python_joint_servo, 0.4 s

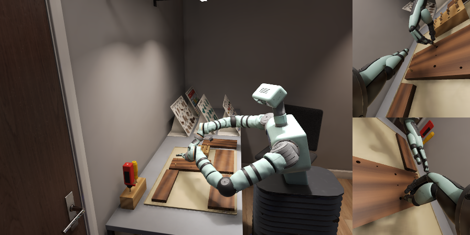R joints 72 57 -53 99 88 -62 28, 596 -119 57, 6 6 -100, 71 70 8, 0, tips 13 33 104, 20 46 105, 6 45 104. L joints 68 36 -44 91 71 -61 26, 624 9 55, 19 -20 -96, -65 71 -27, 24, tips 46 -88 62, 22 -120 81, 3 -129 86. Torso joints 159. Base. Camera 349 1390 821, 21 -93 -31, -98 -21 -4
right.servo_j([1.256, 0.999, -0.931, 1.735, 1.529, -1.083, 0.495])
right.gripper.move(0.000)
right.move_thumb(0.013, 0.033, 0.104)
right.move_index(0.020, 0.046, 0.105)
right.move_middle(0.006, 0.045, 0.104)
left.servo_j([1.185, 0.634, -0.767, 1.584, 1.232, -1.058, 0.458])
left.gripper.move(0.024)
left.move_thumb(0.046, -0.088, 0.062)
left.move_index(0.022, -0.120, 0.081)
left.move_middle(0.003, -0.129, 0.086)
torso.move(0.159)
base.move(0.000, 0.000, 0.000)

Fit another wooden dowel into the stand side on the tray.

right.servo_j([1.248, 0.998, -0.933, 1.739, 1.518, -1.077, 0.498])
right.move_thumb(0.013, 0.037, 0.102)
right.move_index(0.019, 0.044, 0.104)
right.move_middle(0.005, 0.043, 0.104)
left.gripper.move(0.025)
